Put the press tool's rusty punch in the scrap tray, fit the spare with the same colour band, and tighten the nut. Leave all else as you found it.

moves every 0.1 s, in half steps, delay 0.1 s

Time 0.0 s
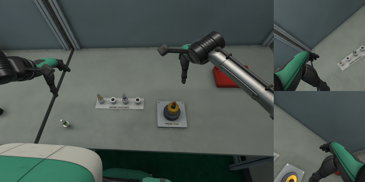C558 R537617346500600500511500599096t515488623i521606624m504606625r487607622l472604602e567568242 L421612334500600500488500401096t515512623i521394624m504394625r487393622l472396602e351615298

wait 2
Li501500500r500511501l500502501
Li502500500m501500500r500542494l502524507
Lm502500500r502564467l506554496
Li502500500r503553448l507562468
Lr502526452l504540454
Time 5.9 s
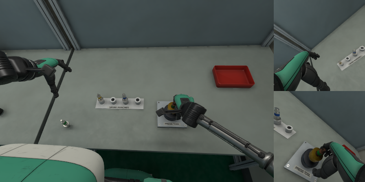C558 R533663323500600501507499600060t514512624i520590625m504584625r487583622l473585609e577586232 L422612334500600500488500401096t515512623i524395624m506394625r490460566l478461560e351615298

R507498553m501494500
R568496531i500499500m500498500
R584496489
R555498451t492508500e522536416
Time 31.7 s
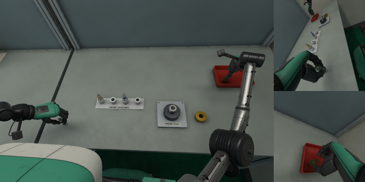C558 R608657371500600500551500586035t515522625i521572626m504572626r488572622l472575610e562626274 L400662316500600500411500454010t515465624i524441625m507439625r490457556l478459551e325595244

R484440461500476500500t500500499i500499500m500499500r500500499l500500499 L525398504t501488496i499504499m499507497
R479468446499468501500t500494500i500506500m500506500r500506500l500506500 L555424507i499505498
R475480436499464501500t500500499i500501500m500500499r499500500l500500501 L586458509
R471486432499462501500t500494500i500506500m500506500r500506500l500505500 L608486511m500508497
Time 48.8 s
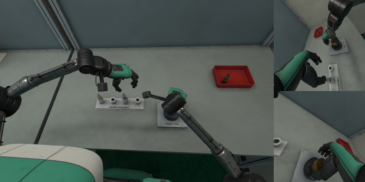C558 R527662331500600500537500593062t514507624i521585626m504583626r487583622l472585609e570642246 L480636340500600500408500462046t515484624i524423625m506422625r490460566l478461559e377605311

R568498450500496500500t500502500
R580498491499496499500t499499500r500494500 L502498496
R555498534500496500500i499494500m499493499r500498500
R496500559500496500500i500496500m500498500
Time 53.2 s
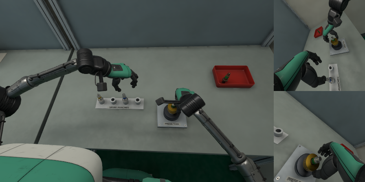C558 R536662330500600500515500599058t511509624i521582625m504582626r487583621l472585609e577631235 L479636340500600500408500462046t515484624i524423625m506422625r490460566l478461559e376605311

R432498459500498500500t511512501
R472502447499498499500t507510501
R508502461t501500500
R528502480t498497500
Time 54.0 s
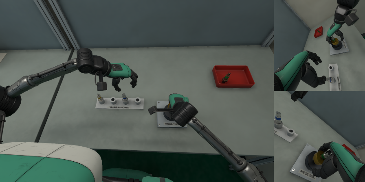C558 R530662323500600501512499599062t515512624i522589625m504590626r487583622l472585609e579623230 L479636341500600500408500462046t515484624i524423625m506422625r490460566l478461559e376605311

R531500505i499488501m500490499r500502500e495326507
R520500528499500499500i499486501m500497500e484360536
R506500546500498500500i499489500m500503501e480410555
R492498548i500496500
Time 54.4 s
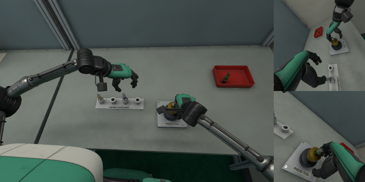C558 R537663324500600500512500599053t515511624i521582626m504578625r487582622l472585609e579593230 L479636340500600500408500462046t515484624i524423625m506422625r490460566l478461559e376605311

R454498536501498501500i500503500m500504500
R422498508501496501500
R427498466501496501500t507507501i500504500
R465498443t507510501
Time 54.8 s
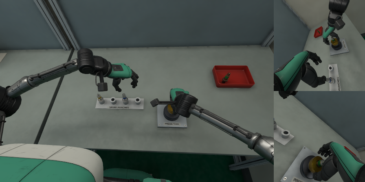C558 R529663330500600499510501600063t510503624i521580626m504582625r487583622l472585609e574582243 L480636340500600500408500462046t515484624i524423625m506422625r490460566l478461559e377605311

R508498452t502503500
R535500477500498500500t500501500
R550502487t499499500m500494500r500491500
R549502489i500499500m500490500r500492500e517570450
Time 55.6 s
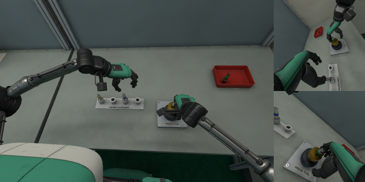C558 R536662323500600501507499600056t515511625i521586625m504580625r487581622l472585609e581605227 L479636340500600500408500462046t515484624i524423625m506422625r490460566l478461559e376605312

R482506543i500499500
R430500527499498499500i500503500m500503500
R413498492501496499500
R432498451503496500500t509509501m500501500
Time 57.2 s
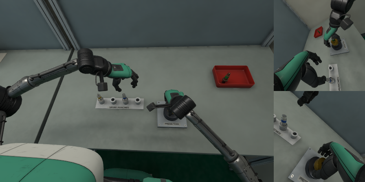C558 R525663327500600500501500600058t514509624i521582625m504582625r487582622l472585609e576632237 L479636341500600500408500462046t515484624i524423625m506422625r490460566l478461559e377605311

R569500484499496501500e520324450
R570498507m500492500r500492500
R548498533t499499500i499493500m500490500r500497500e500524506
R518500553i499491500m500496500r500500499e489630542
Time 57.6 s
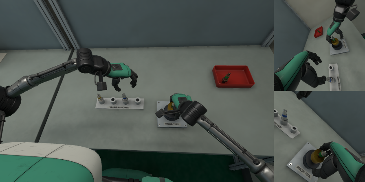C558 R534662323501600500498500600060t516512624i522589625m504585625r487583622l472585609e581606227 L479636341500600500408500462046t515484624i524423625m506422625r490460566l478461559e376605311

R472500549500498500500i500497500m500499500r500501500e477640561
R423500525m500501500e469608565
R418500480501496499500i500501500e484544527
R450498440t511511501
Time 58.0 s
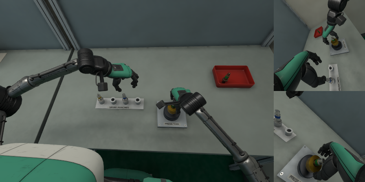C558 R531663331500600499497501600065t506501623i521581625m504581625r487583622l472585609e577630236 L480636340500600500408500462046t515484624i524423625m506422625r490460566l478461559e377605311

R515502441500498500500t505508500m500501500
R563500471499496501500t501502500
R582500502t499500500e508352464
R559500530500500500500m499490499r500497500e500494500
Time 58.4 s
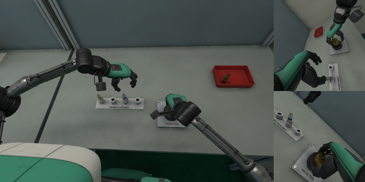C558 R529663323500600500494500600061t516512624i522586625m505591626r487586622l472585609e580612228 L479636341501600500408500461046t515484624i524423625m506422625r490460566l478461559e376605311

R528500553i499492500e493622531
R480500550500498500500m500499500e480656555
R428498524i500499500e469620565
R414496485500496500500i500501500e479556537
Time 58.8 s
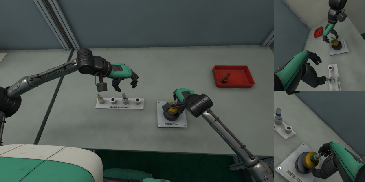C558 R536663330500600500493500600055t514511624i521582625m504581625r487583622l472585609e579624232 L480636340500600500408500462046t515484624i524423625m506422625r490460566l478461559e376605311

R439496447t509508501m500501500e510470481
R503500444500498500500t509511501e529384439
R563502468t502503500e525322438
R580498506500498500500t499500500e508374466
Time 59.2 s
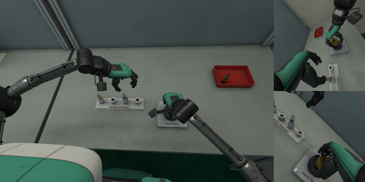C558 R526663324500600500491500600057t515511624i521582625m504583625r488585622l472585609e580621231 L479636341500600500408500462046t515484624i524423625m506422625r490460566l478461559e376605311

R559498536500500500500t499499500m499492499e498518507
R522498552t499499500i499493501m500496500e489628539
R500500548499498501500i500498500m500499500
R496498528
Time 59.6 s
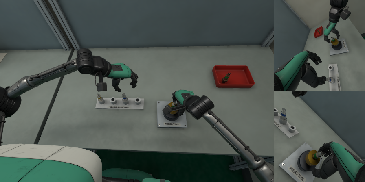C558 R537663329500600500490500599056t515512624i521583625m504582625r487583622l472585609e580618230 L479636340500600500408500462046t515484624i524423625m506422625r490460566l478461559e376605311

Rm500501500
hold
Rt501504500
R475500498t502504500
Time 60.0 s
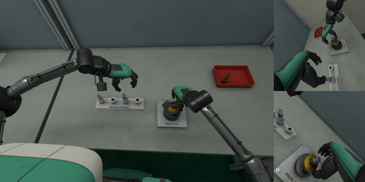C558 R536662332500600499489500599059t513508624i521582625m504582625r487583622l472585609e578626234 L479636340500600500408500462046t515484624i524423625m506422625r490460566l478461559e376605312

R430502493500498500500t502504500
R418500474500494500500t505505500
R442498444501494501500t516508502
R499498445501496501500t519513502
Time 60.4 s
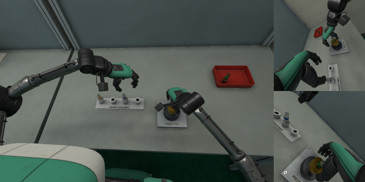C558 R528663330500600499486501599064t502503622i521582625m504582625r487583622l472585609e577630236 L480636340500600500408500462046t515484624i524423625m506422625r490460566l478461559e377605312

R558502472500494500500t505504500
R574500511500494500500t499499500
R553500536t496497500m499494500e497542508
R519502545499498501500e490638531
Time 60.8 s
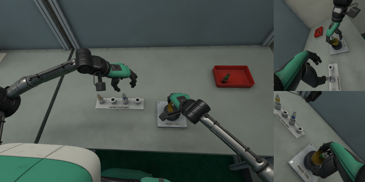C558 R533663325501600501482500598057t518514624i522587625m504585625r487583622l472585609e580606227 L478636341501600500408501461046t515484624i524423625m506422625r490460566l478461559e376605311

R491502535499496501500t498500500i499498500m500498500r500499500l500499500e484616539
R466500501m500499500e490544519
R459498475t500501500
R470498476
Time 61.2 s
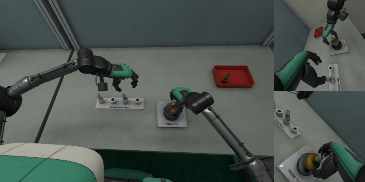C558 R534663330499600500480500598057t512510624i521582625m504582625r487582622l472584610e579625232 L480636341500600500408500462046t515484624i524423625m506422625r490460566l478461559e377605312

R488498489t504504500
Rt502502500
R501500501t500504500i501496500m500495500r500495500l500497500
Rt499500500i501495500l500496500
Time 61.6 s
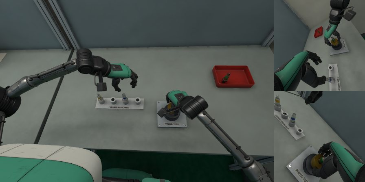C558 R530663327500600500480500598054t515513624i520582625m504581625r487582622l472584609e579624231 L479636340500600500408500462046t515484624i524423625m506422625r490460566l478461559e376605311

Rt499500500i500495500m500495500r500495500
Ri500495500m500495500r500495500l500496500
Ri500496500m500495500r500495500l500496500
Ri500496500m500495500r500494500l500496500
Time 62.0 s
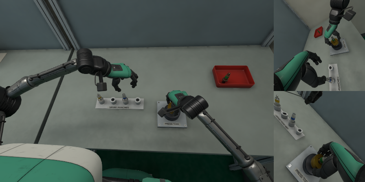C558 R530663327500600500480500598048t515512624i521576625m504576625r488576622l472579609e579624231 L479636340500600500408500462046t515484624i524423625m506422625r490460566l478461559e376605311

Ri500496500m500495500r500494500l500496500
Ri500496501m500500499r500494500l500496500
Rt500505500i500499500m500498499l500495500
Rt501523497i500491498m500494498l500495500
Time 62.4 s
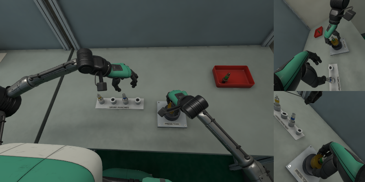C558 R530663327500600500480500598046t515512624i521572625m504572626r488569622l472574609e579624231 L479636341500600500408500462046t515484624i524423625m506422625r490460566l478461559e376605311

Rt503539490i499483495m500489497
Rt504546485i499478493m501486496
Rt503544485
R501498501501506499500t503545484i499475492m501482495r500498500l500497500
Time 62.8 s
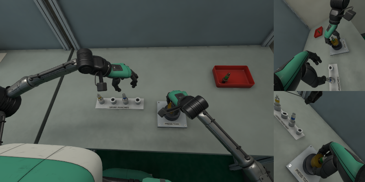C558 R530663327500600500480500598041t516516624i521572625m504573625r488567622l473569609e579624231 L479636340500600500408500462046t515484624i524423625m506422625r490460566l478461559e376605311

R501498501500520500500
R501498501500534500500
R503498503500540500500
R505498503500542500500t508545484m500481494r501493498
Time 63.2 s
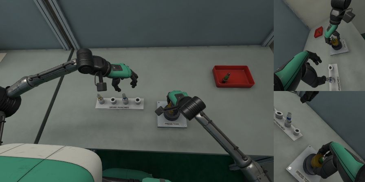C558 R530663327499600500492500600041t512516624i522571625m504573626r487566622l473567610e579625232 L479636340500600500408500462046t515484624i524423625m506422625r490460566l478461559e376605311

R507498502500542500500
R507498502499540499500t512545483
R506498500500530497500
R507498499500522497500t514546483r500494498
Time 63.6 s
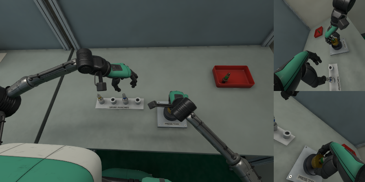C558 R530663327499600500519500598041t509516624i522570625m505573626r488565622l473567610e576632236 L479636341500600500408500462046t515484624i524423625m506422625r490460566l478461559e376605311

R501500499500496500500
Rt516546483
hold
R501500499499504501500
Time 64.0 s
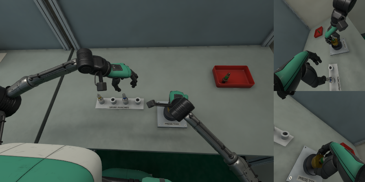C558 R530663327500600500519500598041t510516624i522570625m504573626r487564622l473567610e576632236 L479636340500600500408500462046t515484624i524423625m506422625r490460566l478461559e376605312

Rt515546482r501496499
Rt511534491i498483495m500487496r500497499
Rt503510499i499495499m500496499r500499500
Rt499499500i500501500m500501500r500501500l500501500
Rt499499500i500501500m500501500l500502500
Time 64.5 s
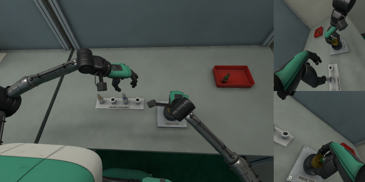C558 R530663327499600500520500598042t512515624i522570625m504574626r487565622l473567610e576632236 L479636340500600500408500462046t515484624i524423625m506422625r490460566l478461559e376605311

Rt500499500i500502500m500502500r500502500l500503500
Rt500498500i500502500m500502500r500503500l500503500
Rt501495500i500506500m500505500r500508500l500508500
R500498500t503493500i499512500m500510499r500515500l500516500
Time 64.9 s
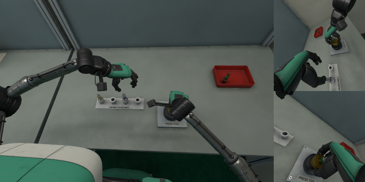C558 R530663327499600500521500598047t511513624i522573625m504576626r487567622l473569610e576633237 L479636340500600500408500462046t515484624i524423625m506422625r490460566l478461559e376605311

Ri499512500r501514500l500516500
Rt503498500i499508500r500512500
Rl500504499
Rt501501500l500502500
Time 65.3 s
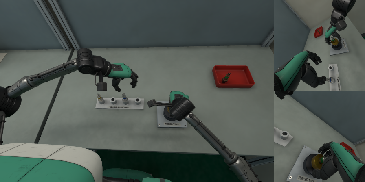C558 R530663327499600500521501598064t513507624i522585626m504586625r488582622l472586610e576633237 L479636340500600500408500462046t515484624i524423625m506422625r490460566l478461559e376605311

R500494500t501498500i500503500m500503500r500505499
R499470501t501497500l500502500
R499442501m500503500l500503499
R499416499t500493500i500507500m500507500r500507500l500507497
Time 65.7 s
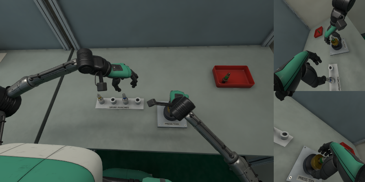C558 R530661328499600500521500598067t515506624i521588626m504588625r487588621l472589609e576633237 L479636340500600500408500462046t515484624i524423625m506422625r490460566l478461559e376605311

R502404496t500497500i500503500m500503500r500503500l500504498
R520410496t500493500i500508500m500507500r500507500l500507497
R546426494t500497500i500503500m500503500r500503500l499505498
R577450488t500492500i499508500m500508500r500508500l499507497
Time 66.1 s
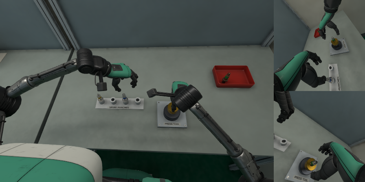C558 R531643327499600500521500598078t515501624i522593626m504593625r487594621l473592608e576630243 L479636341500600500408500462046t515484624i524423625m506422625r490460566l478461559e376605311

R597464483t500497500i499502500m500503500r500503500
R599472482t500493499i500506499m500507500r500507500l499507496e512468433
R592472483t500497499i500503499r500504500l499506497
R576482486t500494499i500506499m500507500r500506500l499507496
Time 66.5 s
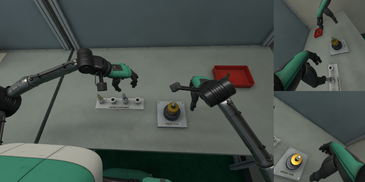C558 R549634324499600500521500598090t515494624i521599626m504600626r487600621l472597606e580621231 L479636340500600500408500462046t515484624i524423625m506422625r490460566l478461559e376605311

R557490489i500504499r500504500
R530496495
Rl500503498
R501498499
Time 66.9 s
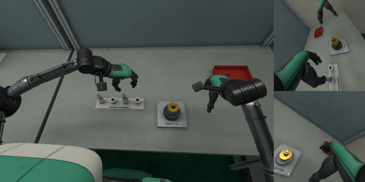C558 R561632322498600500521500598096t515488623i521606624m504606626r487607621l472601604e578628229 L479636341500600500408500462046t515484624i524423625m506422625r490460566l478461559e376605311

hold
hold
hold
hold
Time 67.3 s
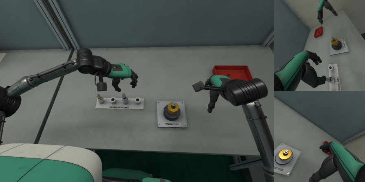C558 R561632322499600500521500598096t515488623i521606624m504606626r487607621l473601604e578628229 L479636340500600500408500462046t515484624i524423625m506422625r490460566l478461559e376605311

hold
hold
hold
hold
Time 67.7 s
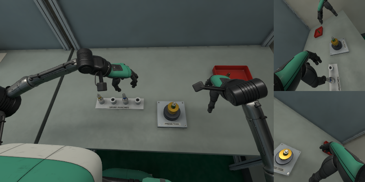C558 R561632322499600500521500598096t515488623i521606624m504606626r487607621l473601604e578628229 L479636340500600500408500462046t515484624i524423625m506422625r490460566l478461559e376605311

done
